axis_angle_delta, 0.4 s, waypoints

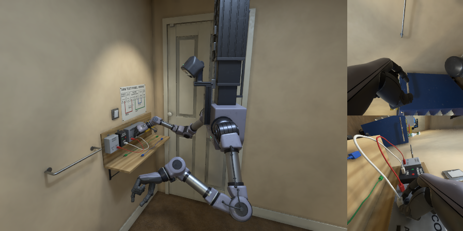R 664 -460 957, 69 -18 -70, 45 86 23, 2, tips 14 35 124, 21 59 125, 5 45 62, -12 43 55, -28 40 51. L 459 442 997, 38 65 -66, -92 32 -22, 16, tips 15 -25 124, 22 -68 126, 5 -43 74, -11 -40 66, -27 -38 59. Base. Camera 295 1108 1532, 1 -97 -24, -100 -1 0

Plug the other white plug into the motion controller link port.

right position: 0.1 0.0 0.4; rotation: -0.23 -0.97 -0.13 0.9; gripper: 0.5; thumb: 0.0 -0.1 -0.1; index: 0.0 0.2 -0.1; middle: 0.0 -0.1 0.1; ring: 0.0 0.0 0.0; little: 0.0 0.0 -0.1
left position: 0.0 0.0 0.0; thumb: 0.0 0.0 0.0; index: 0.0 0.0 0.0; middle: 0.0 0.0 0.0; ring: 0.0 -0.1 -0.1; little: 0.0 0.0 -0.1
base: 0.0 0.0 0.0
